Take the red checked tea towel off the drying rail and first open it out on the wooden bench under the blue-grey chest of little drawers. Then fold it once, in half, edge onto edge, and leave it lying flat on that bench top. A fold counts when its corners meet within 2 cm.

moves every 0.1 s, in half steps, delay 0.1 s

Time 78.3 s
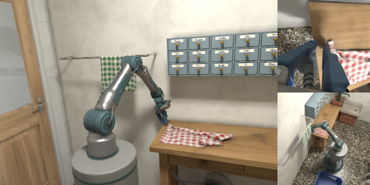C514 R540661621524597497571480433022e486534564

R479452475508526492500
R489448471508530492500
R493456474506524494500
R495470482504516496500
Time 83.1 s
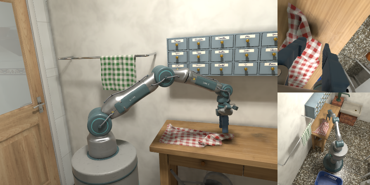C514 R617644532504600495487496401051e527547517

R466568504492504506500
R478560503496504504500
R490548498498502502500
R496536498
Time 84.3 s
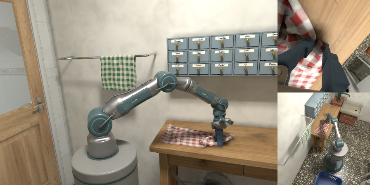C514 R611664533498599488483488402029e531555521

R498498500486500501493
R498498500484500503500
R498498500484500503494
R498496498486500503500
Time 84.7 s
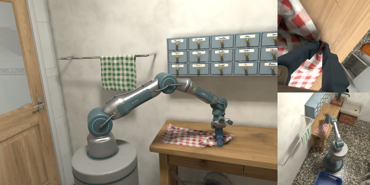C514 R611665533496598479484478404015e531559524

R496496500486500503492
R498496500486500501500
R498498500486500501500
hold
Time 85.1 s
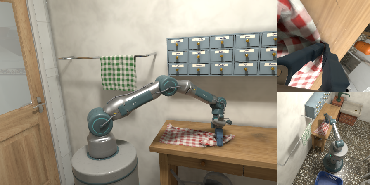C514 R611665533495595469484468407002e532563527

hold
hold
hold
hold
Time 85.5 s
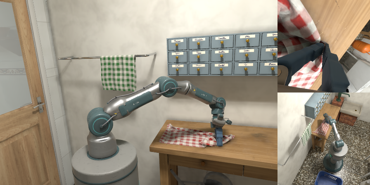C514 R611665533494594465484465408002e532564528

R504488496504500498500
R511476489508502494500
R523456483515502489500
R531446476519502485500
R527450481517502487500
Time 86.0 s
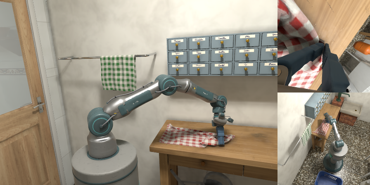C514 R614660531498595470482470406002e531560525

R517466487514502491500
R508484494
R502492498502500498500
hold
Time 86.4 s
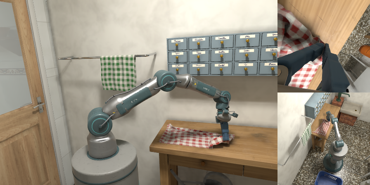C514 R619653528504598480479481404002e530554520

hold
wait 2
R496498498
hold
hold
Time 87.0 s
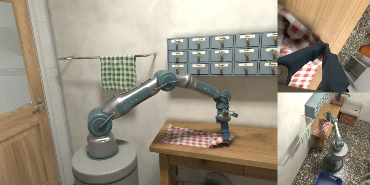C514 R619653528504598480479481404002e530554520

hold
R511498489502500494500
R529498477503500488500
R556500459507500478500
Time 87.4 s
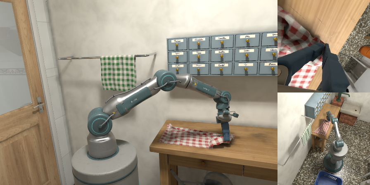C514 R620653526507598480479482404002e530553520

R576504448511502471500
R579508444509502474500
R574512450507500480500
R564518459
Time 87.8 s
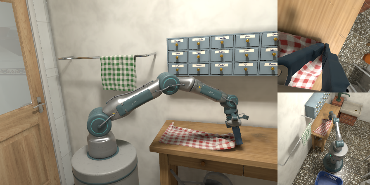C514 R636655516523596486476492403002e532556513

R552522467
R537518478500500496500
R523510485
R510500494
